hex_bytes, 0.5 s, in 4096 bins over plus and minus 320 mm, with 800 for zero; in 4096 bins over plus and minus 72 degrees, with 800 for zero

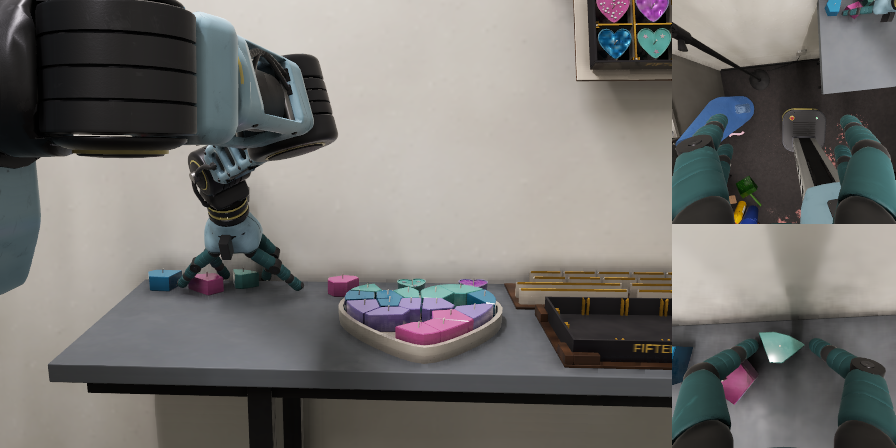R -150 332 1090, 6 89 45, 99 0 -12, 51, tips 19 -34 131, 19 33 131, -19 91 116, -19 -92 115. L -519 -17 790, 4 98 19, 98 0 -19, 112, tips 19 66 131, 19 -66 131, -19 -66 131, -19 66 131. Base. Camera 1197, 0 22 98, 100 1 0

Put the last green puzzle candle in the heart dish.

800800800800800800CB580083B8008007C2800800800800800800800800800800800800800000800800800800800800800800800800800800800800800
